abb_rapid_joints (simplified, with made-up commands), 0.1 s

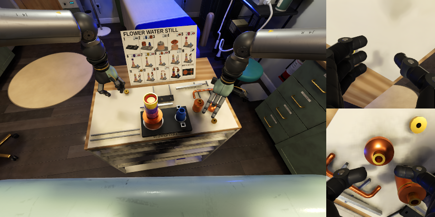R joints 106 43 -124 101 -65 7 0, 530 -276 949, 0 -1 -100, -83 56 0, 35, tips 0 -27 129, 23 103 129, 0 25 130, -23 102 129. L joints 109 36 -121 95 -68 13 98, 565 237 993, 0 0 -100, -66 75 0, 39, tips 0 29 145, 23 -27 147, 0 -28 146, -23 -28 147. Torso joints 801. Base. Head -1 57. Camera 125 -1 1514, 54 -1 -84, -1 -100 0
T_ROB_R: MoveAbsJ [106.1,42.9,-124.4,100.7,-65.3,6.9,0.1], v10, fine, tool0;
T_ROB_R: g_MoveTo 35.1;
T_ROB_R: Set_thumb [0.0,-27.4,129.0];
T_ROB_R: Set_index [23.0,102.8,129.0];
T_ROB_R: Set_middle [0.0,25.4,130.4];
T_ROB_R: Set_ring [-23.0,102.3,129.5];
T_ROB_L: MoveAbsJ [108.6,35.8,-121.4,94.6,-68.4,13.0,98.3], v10, fine, tool0;
T_ROB_L: g_MoveTo 39.1;
T_ROB_L: Set_thumb [0.0,29.0,145.1];
T_ROB_L: Set_index [23.0,-27.3,146.9];
T_ROB_L: Set_middle [0.0,-27.8,146.5];
T_ROB_L: Set_ring [-23.0,-28.0,146.6];
Set_torso [801.3];
Set_base [0.0,0.0,0.0];
Set_head [-0.8,57.2];

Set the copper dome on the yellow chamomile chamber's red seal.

T_ROB_R: MoveAbsJ [103.7,42.9,-124.8,99.3,-63.2,5.8,-1.4], v150, fine, tool0;
T_ROB_R: g_MoveTo 34.1;
T_ROB_R: Set_thumb [0.0,-25.4,129.0];
T_ROB_R: Set_index [23.0,102.2,129.1];
T_ROB_R: Set_middle [0.0,24.4,130.3];
T_ROB_R: Set_ring [-23.0,102.5,129.3];
T_ROB_L: g_MoveTo 39.8;
T_ROB_L: Set_thumb [0.0,28.8,145.3];
T_ROB_L: Set_index [23.0,-26.9,147.0];
T_ROB_L: Set_middle [0.0,-27.6,147.0];
T_ROB_L: Set_ring [-23.0,-28.2,146.5];
Set_base [0.1,-0.1,0.0];
Set_head [-0.9,57.1];
